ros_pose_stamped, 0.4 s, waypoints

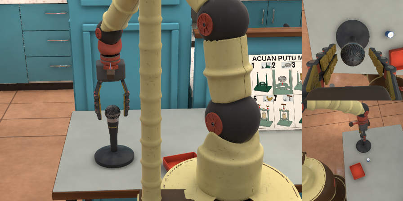R 473 321 183, 0 0 -100, 13 -99 0, 75. Camera -925 199 855, 91 -1 -41, -1 -100 0
pose: {position: {x: 0.4727, y: 0.3208, z: 0.1826}, orientation: {x: -0.998, y: -0.064, z: -0.001, w: 0.000}}
gripper: {position: 0.0746}

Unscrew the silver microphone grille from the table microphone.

pose: {position: {x: 0.4726, y: 0.3210, z: 0.1827}, orientation: {x: -0.998, y: -0.067, z: 0.002, w: 0.001}}
gripper: {position: 0.0346}
